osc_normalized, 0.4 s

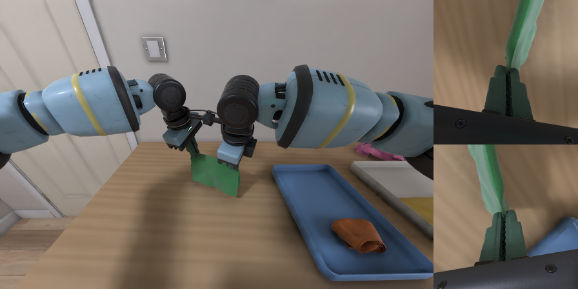R 571 -49 907, 31 -4 -95, 86 -42 30, 3. L 633 72 905, 23 -20 -95, -85 43 -30, 3. Base. Head 0 32. Camera 249 0 1176, 85 0 -53, 0 -100 0

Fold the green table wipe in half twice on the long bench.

[0.142, -0.041, -0.011, -0.025, -0.080, 0.326, 0.97, -0.025, 0.023, -0.010, -0.025, -0.086, 0.338, 0.95, 0.000, 0.000, 0.000, 0.000, 0.000]
